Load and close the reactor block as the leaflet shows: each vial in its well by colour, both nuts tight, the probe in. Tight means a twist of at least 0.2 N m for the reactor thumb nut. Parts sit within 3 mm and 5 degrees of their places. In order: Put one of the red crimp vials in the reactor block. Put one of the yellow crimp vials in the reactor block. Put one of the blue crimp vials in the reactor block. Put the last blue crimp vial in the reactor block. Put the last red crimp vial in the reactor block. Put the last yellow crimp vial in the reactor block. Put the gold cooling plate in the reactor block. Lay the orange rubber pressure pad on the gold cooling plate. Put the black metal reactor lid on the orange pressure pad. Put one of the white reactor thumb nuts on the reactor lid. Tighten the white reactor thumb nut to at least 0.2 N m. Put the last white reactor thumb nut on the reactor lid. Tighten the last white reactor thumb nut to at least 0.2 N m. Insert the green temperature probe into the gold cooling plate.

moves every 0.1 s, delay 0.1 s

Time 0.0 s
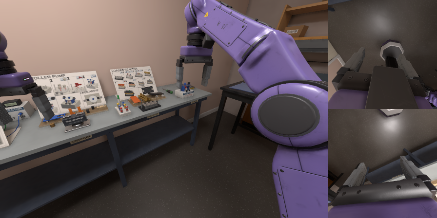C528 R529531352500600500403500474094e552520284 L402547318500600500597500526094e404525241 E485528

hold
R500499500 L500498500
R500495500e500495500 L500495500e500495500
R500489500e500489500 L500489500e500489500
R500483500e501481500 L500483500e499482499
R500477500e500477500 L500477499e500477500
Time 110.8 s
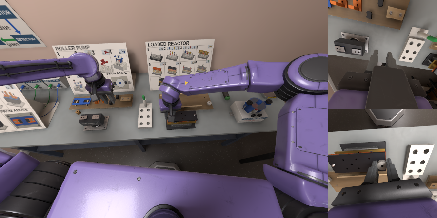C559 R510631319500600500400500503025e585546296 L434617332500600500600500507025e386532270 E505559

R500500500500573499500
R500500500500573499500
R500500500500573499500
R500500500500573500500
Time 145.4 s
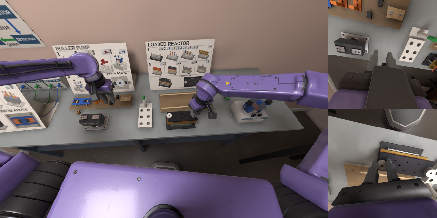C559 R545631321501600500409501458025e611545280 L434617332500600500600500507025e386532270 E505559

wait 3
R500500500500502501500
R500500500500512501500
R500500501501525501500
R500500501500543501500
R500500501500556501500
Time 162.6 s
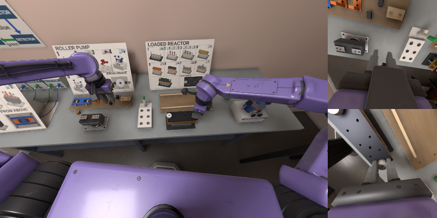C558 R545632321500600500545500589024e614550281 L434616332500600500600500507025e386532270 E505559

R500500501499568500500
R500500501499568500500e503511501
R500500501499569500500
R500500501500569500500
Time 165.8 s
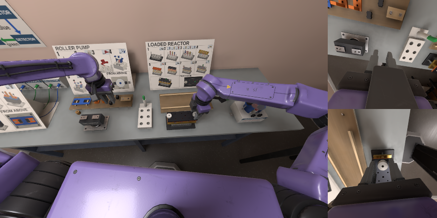C559 R545632321500600500540500409036e616558281 L434617332500600500600500507025e386532270 E505559

R500499500501431500500
R500500499501431500500
R500500500500431500500
R500500500500432500500
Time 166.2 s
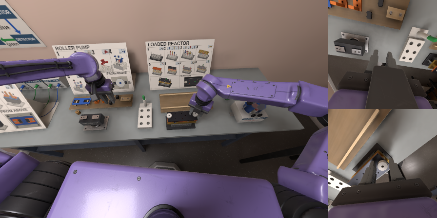C559 R545632321499600500595501468036e615555280 L434617332500600500600500507025e386532270 E505559

R500500500500432500500
R500499500501432500500
R500500499501431500500
R501500500501431500500
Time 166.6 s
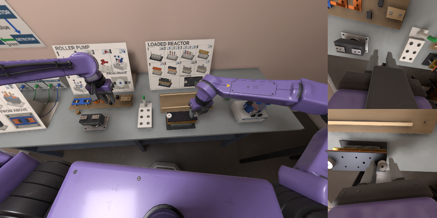C559 R545632321499600500593500538036e615553280 L434617332500600500600500507025e386532270 E505559

R500500500500431500500
R500499500500432500500
R500500500500432500500
R500500500500431500500
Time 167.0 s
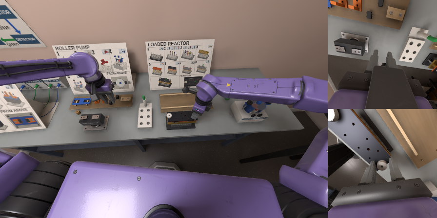C559 R545632321499600500535500594036e614550280 L434617332500600500600500507025e386532270 E505559

R500500500501431500500
R500500500501431500500
R500500500501432500500
R501500500500432499500e498497501
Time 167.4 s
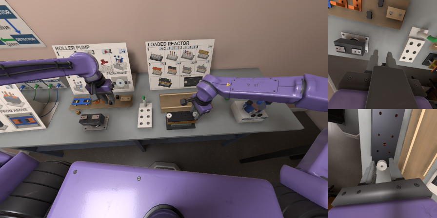C559 R545632321499600501446499584036e613547280 L434617332500600500600500507025e386532270 E505559

R500499500500431499500
R500499500500431500500
R500500500500431500500
R500500500500433500500
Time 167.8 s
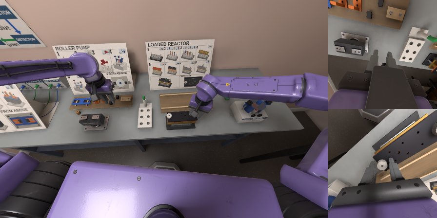C559 R545632321499600500402499518036e612546280 L434617332500600500600500507025e386532270 E505559

R500500500500443500500
R500500500500456500483
R500500500500474500500
hold
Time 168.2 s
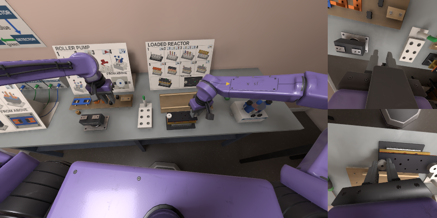C559 R545632321499600500408499461024e611545280 L434617332500600500600500507025e386532270 E505559

hold
hold
hold
R501500500500511500500
R501500500500525500500
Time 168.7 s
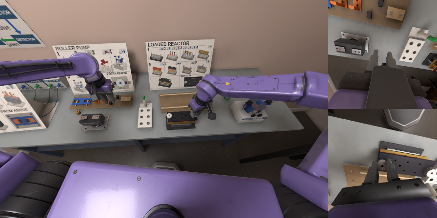C559 R545632321499600500409499458024e611545280 L434617332500600500600500507025e386532270 E505559

R501500500500543500500
R500500500500557500500
R500500500500565500500
R500500500500568500500
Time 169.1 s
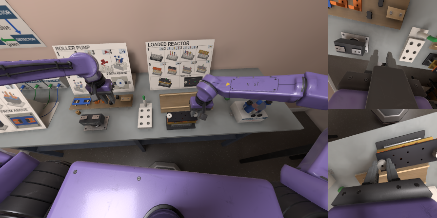C559 R545632321499600500402499519024e612546280 L434617332500600500600500507025e386532270 E505559

R500500500499568500500
R500500500499569500500
R500500500499569500500
R499500500500569500500e504509500
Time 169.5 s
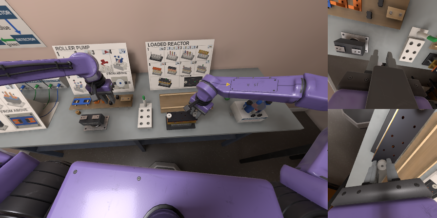C558 R545632321500600500439500579024e612547280 L434617332500600500600500507025e386532270 E505559

R499500500500569500500
R499500500500569500500
R499500500500568500500
R499500501500568500500
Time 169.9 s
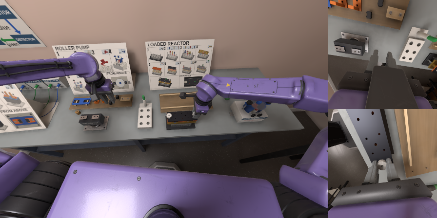C558 R545632321500600500526500596024e613550281 L434616332500600500600500507025e386532270 E505559

R499500501500568501500
R499500501500569501500
R499500501500569501500
R499500501500569500500
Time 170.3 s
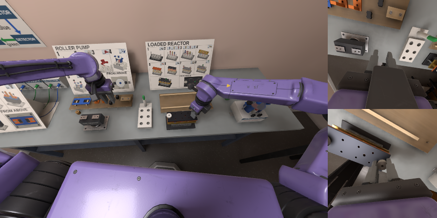C558 R545632321500600500588500547024e614552281 L434616332500600500600500507025e386532270 E505559

R500500502500569500500
R500500502500569501500
R500500502500569501500
R500500502500569501500
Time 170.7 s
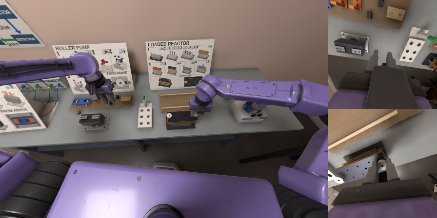C558 R545632321500600500597500477024e615554281 L434617332500600500600500507025e386532270 E505559

R500500502500569500500
R501500502500569500500e503511500
R501500501500568500500
R501500501500569500500
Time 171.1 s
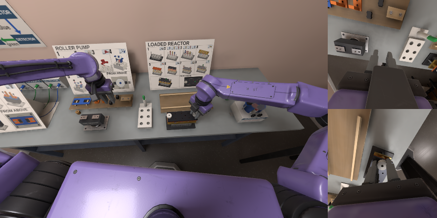C558 R545632321500600500540500408024e616558281 L434617332500600500600500507025e386532270 E505559

R501501501500569501500
R501501501500567501500
R501500501499557501500
R501500501499544500500
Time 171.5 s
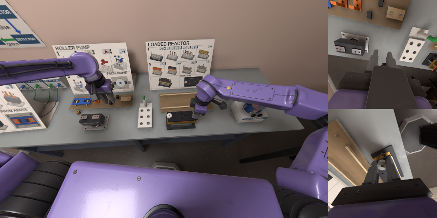C558 R545632321500600501471501404024e617561280 L434617332500600500600500507025e386532270 E505559

R501500500499527500500
hold
hold
hold
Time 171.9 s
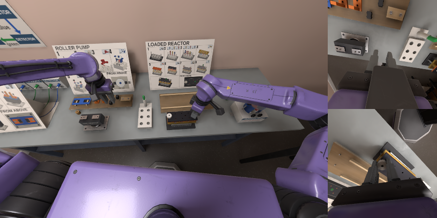C559 R545632321500600500442500418024e617562280 L434617332500600500600500507025e386532270 E505559

R501500500500500500512
hold
hold
hold
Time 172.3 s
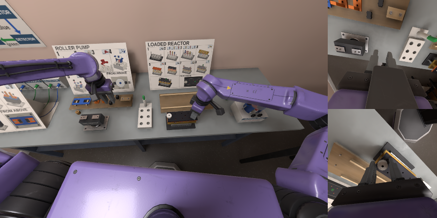C559 R545632321499600500442500419036e617562280 L434617332500600500600500507025e386532270 E505559

R500500500500498500500
R500500500500488500500
R500500500500475500500
R500500500500456500500
R500500500500442500500
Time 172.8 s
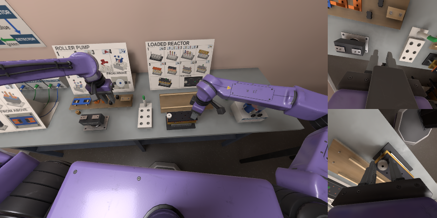C559 R545632321499600500457500410036e617561280 L434617332500600500600500507025e386532270 E505559

R500500500500433500500
R500500500501430500500
R499500500501430500500
R500500499501430500500
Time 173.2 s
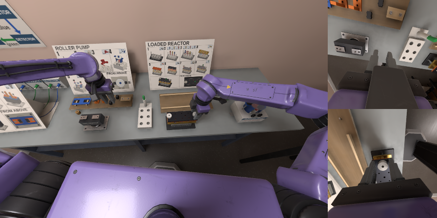C559 R545632321499600500533500406036e616558280 L434617332500600500600500507025e386532270 E505559

R500499500500430500500
R500500500500429500500
R500500500501429500500
R500500500501429500500e500495499
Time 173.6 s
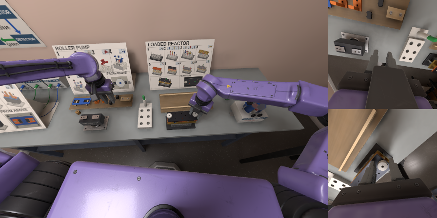C559 R545632321499600500593501462036e615554281 L434617332500600500600500507025e386532270 E505559

R500500499501430500500
R500500500500430500500
R500500500500430500500
R500499501501430500500
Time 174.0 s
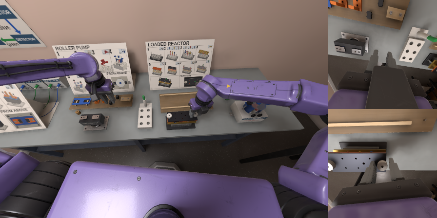C559 R545633321499600500590501544036e614552281 L434617332500600500600500507025e386532270 E505559

R500499500501430500500
R500499499501429500500
R500500499500429499500
R500500500500429499500
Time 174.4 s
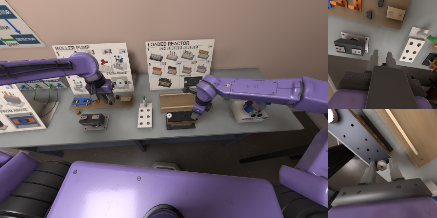C559 R545632321499600501537500593036e614550280 L434617332500600500600500507025e386532270 E505559

R500500500500430500500
R500500501500432500500
R500500500500442500500
R501500500500454500478
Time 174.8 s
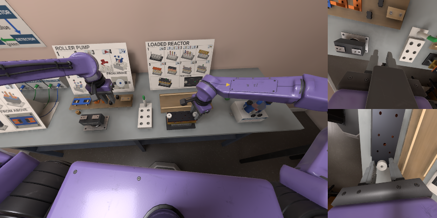C559 R545632321500600500447500585036e612547281 L434617332500600500600500507025e386532270 E505559

R500500500500473500500
R500500500500487500500
hold
hold
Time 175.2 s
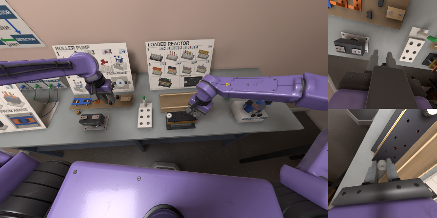C558 R545632321500600500423500564025e612547281 L434617332500600500600500507025e386532270 E505559

hold
R500500500500512500500
R500500500500525500500
R500500500500543500500
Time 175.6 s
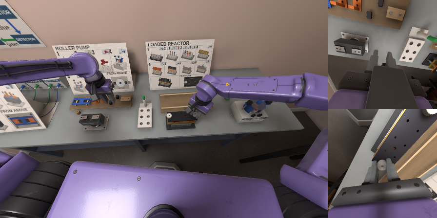C558 R545632321500600500430500572025e612547281 L434617332500600500600500507025e386532270 E505559

R500500500500555500500
R500500500500563500500e504509500
R500500500500566500500
R500500500500567500500
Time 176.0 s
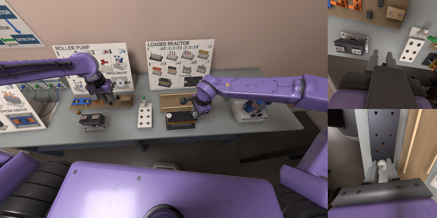C558 R545632321500600500482500598025e613548281 L434617332500600500600500507025e386532270 E505559

R500500501500567501500
R500500501500568501500
R500500501500568501500
R500500501500567500500
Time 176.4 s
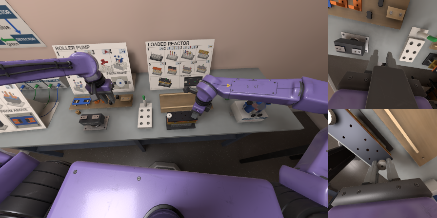C558 R545632321499600500567500574025e614551281 L434616332500600500600500507025e386532270 E505559

R500500501499567500500
R500500501499567500500
R500500501500567500500
R500500501500567500500
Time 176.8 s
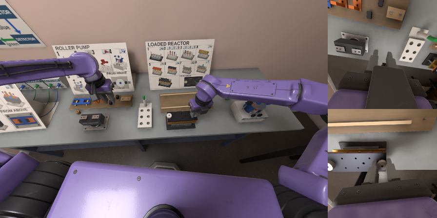C558 R545632321500600500600500504025e615554281 L434616332500600500600500507025e386532270 E505559

R500500501500566500500
R500500501500560500500
R500500500500551500500
R500500500500540500500
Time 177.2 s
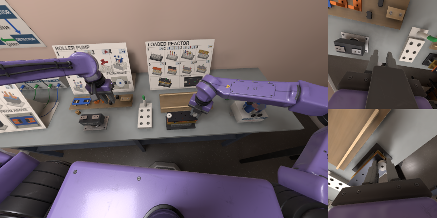C558 R545632321500600500578500437024e615556281 L434616332500600500600500507025e386532270 E505559

R500500500500530500500
R500500500500519500500
hold
hold
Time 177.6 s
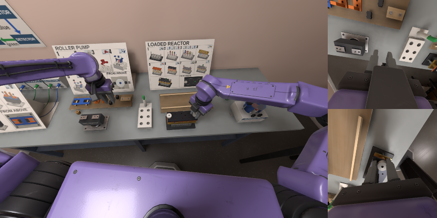C559 R545632321500600500559500419024e616557281 L434616332500600500600500507025e386532270 E505559

hold
R500500500500501501514 L505500502500503500503
R500499500 L512500506500507500500
R500493500 L526499512500515500500
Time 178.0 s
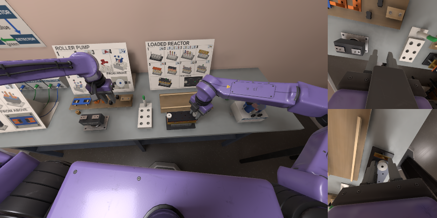C558 R545632321500600500557500418038e616557281 L435617332500600500600500505028e386532270 E505559

R501484500 L539499518500522500500
R506475502 L553499523500531500500e533496541
R515470503 L562499527500536500500e539500546
R533472507e516493478 L564499527500537499500
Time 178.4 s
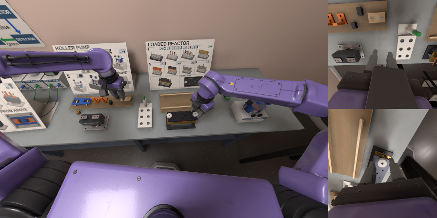C559 R547625321499600500557501418038e617554278 L451616340499600499596501472028e398530284 E505559

R550477509e524498468 L560499526500534499500
R565482510e528503461 L550500521501528499500
R572483507e527505457 L540501517501522499500
R575483500 L525505510501515499500
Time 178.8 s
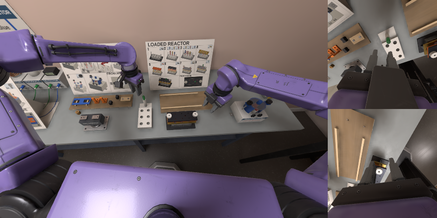C559 R563619324499600500557501418038e624554269 L468616347499600499582500442028e408532294 E505559

R574482492 L513509505
R573481484 L504508502501503499500
R571481477
R568482470
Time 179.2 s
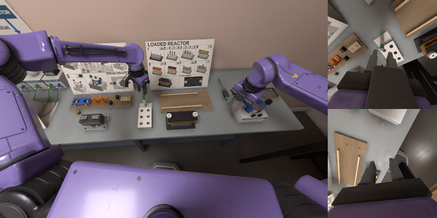C559 R591611320498600501557502418038e634559247 L473619349500600500575500434028e413534299 E505559

R563484464
R554486464
R543488468
R530491477
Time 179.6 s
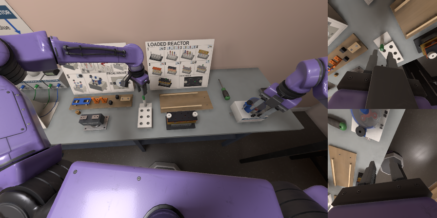C558 R611606308498600501557502418038e637570230 L473619349500600500575500434028e413534299 E505559

R520494485
R510497492
hold
R501500499
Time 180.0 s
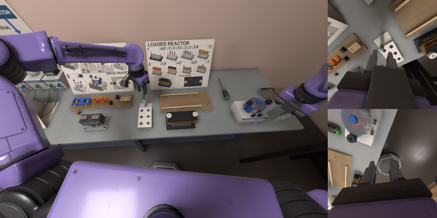C559 R616605304499600501557501418038e637574226 L473619349500600500575500434028e413534299 E505559

hold
hold
L500508500
L500517500
L499529500
